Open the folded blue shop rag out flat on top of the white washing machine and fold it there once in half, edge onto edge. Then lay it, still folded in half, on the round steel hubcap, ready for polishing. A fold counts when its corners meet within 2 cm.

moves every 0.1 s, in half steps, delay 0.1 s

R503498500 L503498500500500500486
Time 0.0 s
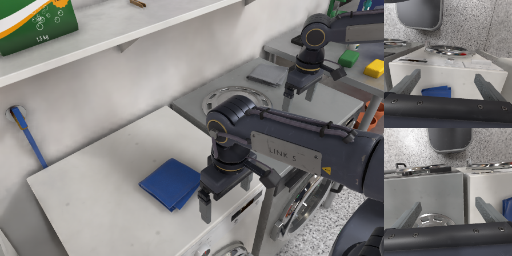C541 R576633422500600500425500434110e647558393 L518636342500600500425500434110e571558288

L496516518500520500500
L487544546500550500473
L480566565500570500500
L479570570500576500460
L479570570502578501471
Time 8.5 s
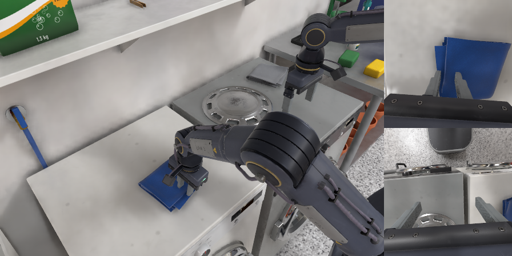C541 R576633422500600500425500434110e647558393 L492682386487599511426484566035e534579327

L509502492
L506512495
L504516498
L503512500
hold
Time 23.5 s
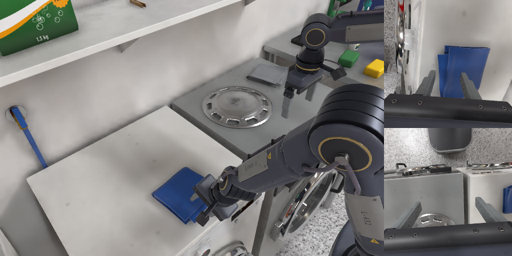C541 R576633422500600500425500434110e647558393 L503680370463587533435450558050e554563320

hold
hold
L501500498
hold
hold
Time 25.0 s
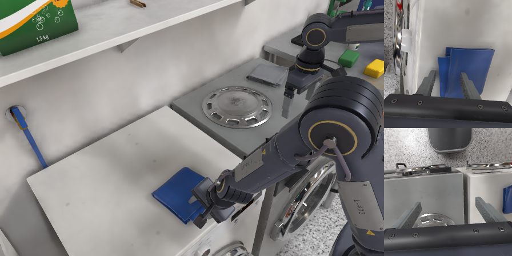C541 R576633422500600500425500434110e647558393 L501685371463587533435450558050e553566328

L503512502496500495500
L499508504493500492500
L495502506495500494500e453518443
L492500507496500495500
R503498500
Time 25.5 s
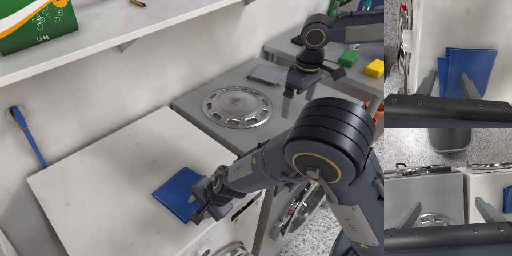C541 R576633422500600500425500434110e647558393 L501685372467590529433456560051e546568319

L494496508
L498492503
L496488505
L498486503
L498486503498500499500
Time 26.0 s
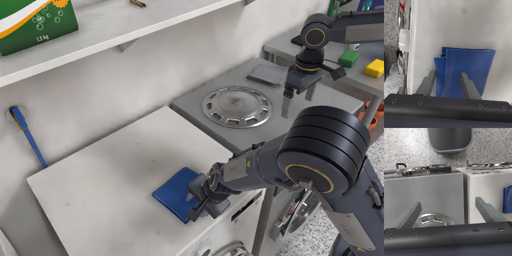C541 R576633422500600500425500434110e647558393 L500684373467590529433456560050e544569316

L496488502497500498500
L496488505498500496500
L500490503498500496500
L502494501498500499500
hold
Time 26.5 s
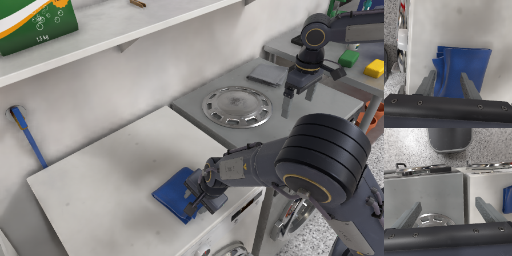C541 R576633422500600500425500434110e647558393 L499682374470591527432459561050e543569313

hold
hold
L497498500490498490500
L495498504479498478495
L496498505473500469500
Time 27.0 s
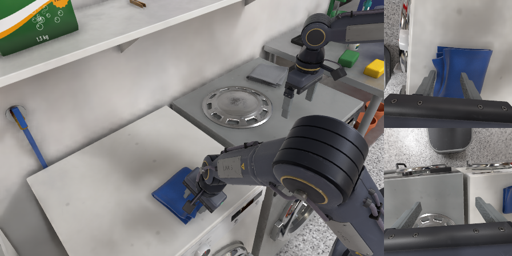C541 R576633422500600500425500434110e647558393 L498682374476595520429468563050e540571313

L499500504473502469487
L500502503477500472500
L502502501478500476480
L502502501484500482500
L500500503489500489486
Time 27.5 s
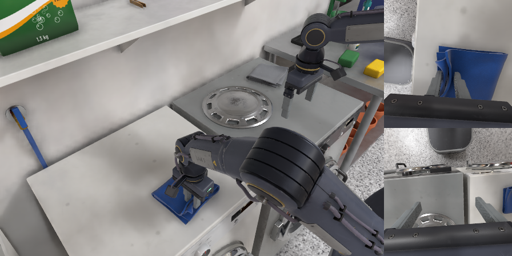C541 R576633422500600500425500434110e647558393 L497682375498600502425497567024e533578318

hold
L499500502498500499494
L500500500502500501494
L500500500503500502500
L500498500
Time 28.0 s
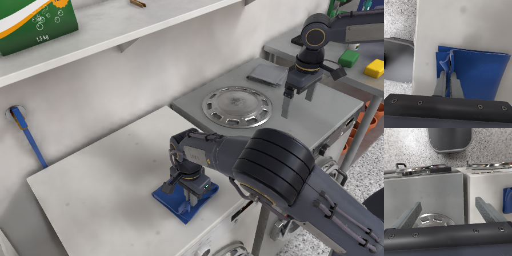C541 R576633422500600500425500434110e647558393 L497683375501600499425501567008e531581320

L499496502
L498496503
hold
L499496502
hold
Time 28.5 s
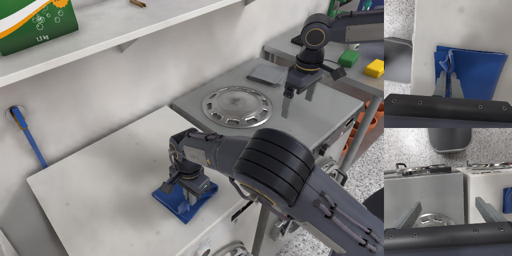C541 R576633422500600500425500434110e647558393 L496682376500600500425500566007e531581320

hold
L503498500
hold
hold
hold
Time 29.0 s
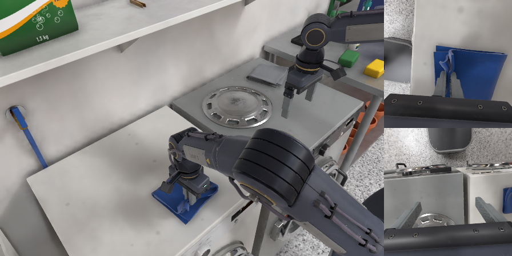C541 R576633422500600500425500434110e647558393 L496682376500600500425501567007e531581320

L489486511485500486500
L474476523472500471500
L466470534467500464500
L467474533472500471500
L466472534477500477500
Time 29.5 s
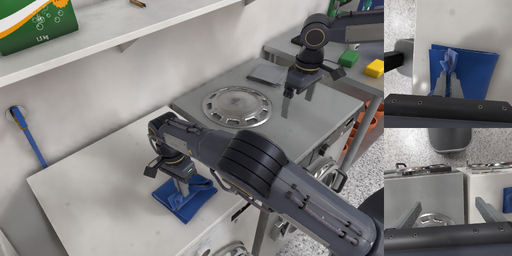C541 R576633422500600500425500434110e647558393 L490678381519597483428525564007e525591330

L459474539492498494500
L452476546507498513500
L445478551516500528500
L441484553518500532500
L443492554521500532500
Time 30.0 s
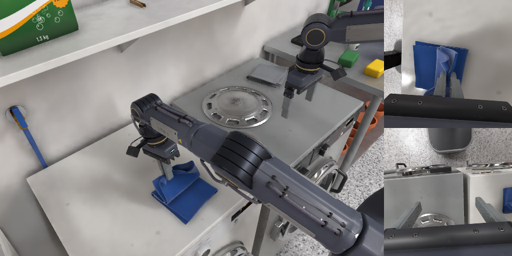C541 R576633422500600500425500434110e648558393 L476672394511598485425518564007e524605346

L440498555524500534500
L441504553526500535500
L441510553527500534500
L445516551524500531500
L449522546522500527500
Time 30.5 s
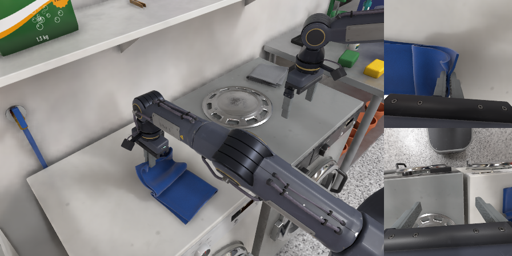C541 R576633422500600500425500434110e647558393 L462673406486599504425486564007e524605347

L457526542520502523500
L458530538520500523500
L460532535518500522500
L461534533517500521500
L473524525511500516500
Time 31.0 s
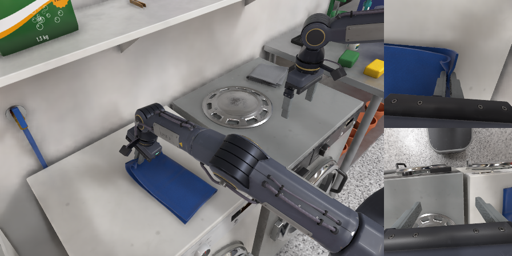C541 R576633422500600500425500434110e647558393 L451681416467592520430462561007e523609348

hold
hold
L502496497502500501500
hold
hold
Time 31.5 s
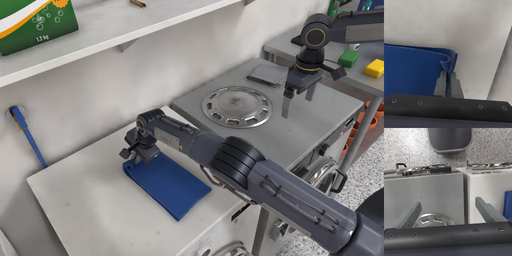C541 R576633422500600500425500434110e647558393 L448683419462590523432456559007e523612349

hold
hold
hold
L503496500
hold
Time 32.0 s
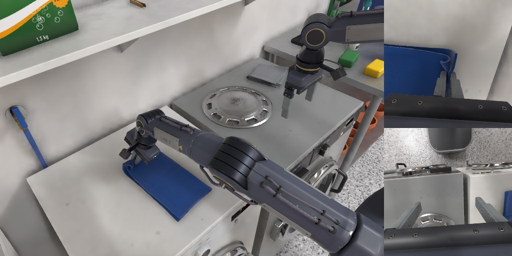C541 R576633422500600500425500434110e647558393 L448683419462590523432456559007e523612349

hold
hold
L499496502500500500521
L498496503500500500522
L496498505
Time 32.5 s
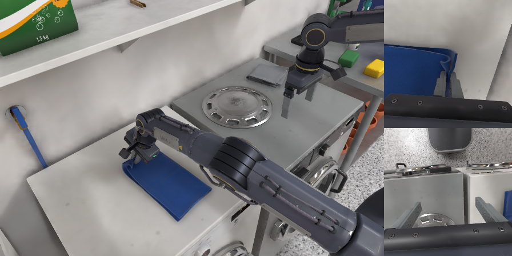C541 R576633422500600500425500434110e647558393 L448683419462590523432457559007e523613350

L496496505502500501526
L491490511502500504500
L487480513505500506500
L494464508505500506500
L505448494
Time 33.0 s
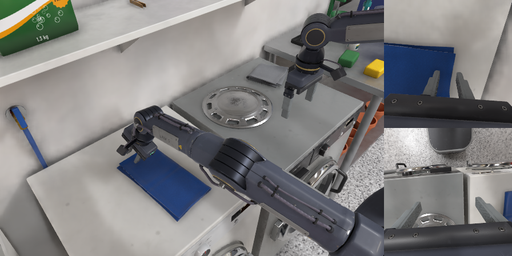C541 R576633422500600500425500434110e647558393 L445679422460588525433453558033e523614351

L532440469498496496500
L557450446495486486500
L562470434499460479500
L557494433504436472504
L550510433503424470500
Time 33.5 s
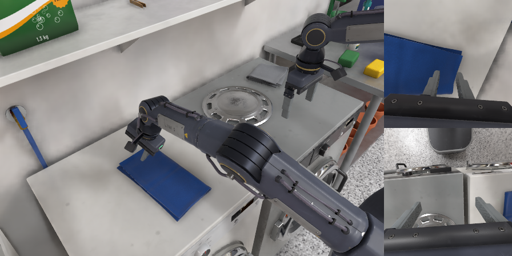C541 R576633422500600500425500434110e647558393 L456670409466593516416462539033e527596343

L548512431505420468500
L548512431505420468500
L550512433505420468500e498486476
L549510434505420468500
L547512433505420468500
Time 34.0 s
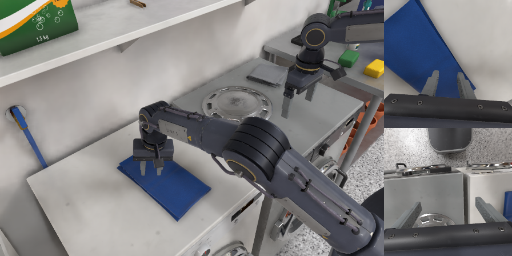C541 R576633422500600500425500434110e647558393 L468673392486599503405488472037e528590337

L548510431506420469500
L545510436504426472503
L531506461502452481500
L514502485
L504498498501498498497
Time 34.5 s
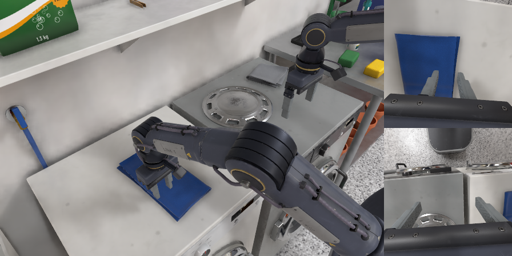C541 R576633422500600500425500434110e647558393 L476676380504600504430505429040e529587330

hold
hold
hold
hold
hold
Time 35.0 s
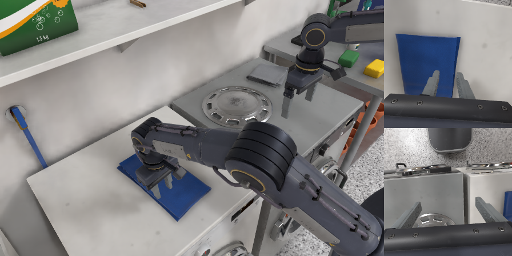C541 R576633422500600500425500434110e647558393 L476676380504600504430506429035e528586330

L501520498500496500500
L499540494500494500500
L499546494
L501534498
L503526500
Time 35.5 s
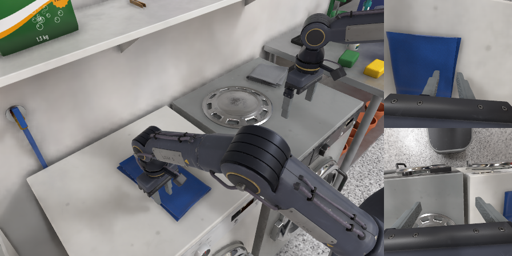C541 R576633422500600500425500434110e647558393 L476683380504600504432506427035e527589331

L503524500
L501514498
hold
hold
hold
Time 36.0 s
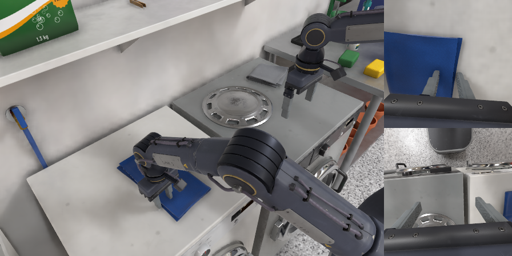C541 R576633422500600500425500434110e647558393 L476687380504600504432506427035e526591332

L504498501500500500486
L506498502500500500475
L508498503
L506498505500500500466
L505498504
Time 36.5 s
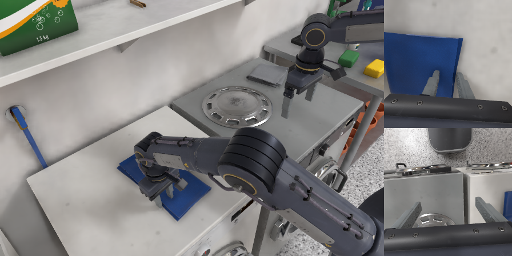C541 R576633422500600500425500434110e647558393 L476687380504600504432506427035e526591332

L505498504
L506498502
L508498503
hold
L505498504
